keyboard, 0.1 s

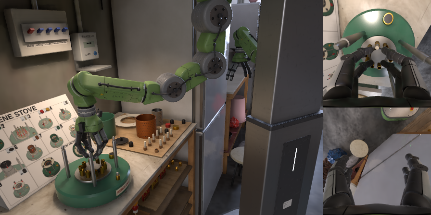R 470 315 1445, 0 100 0, -91 0 -41, 126, tips 18 -74 147, 18 74 147, -18 74 147, -18 -74 147. L -267 423 753, 0 100 0, 97 0 -26, 17, tips 18 17 147, 18 -17 147, -18 -16 147, -18 16 147. Base. Camera 542, -1 33 95, 100 4 0

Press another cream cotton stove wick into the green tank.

L> d4 r15 w5 e2
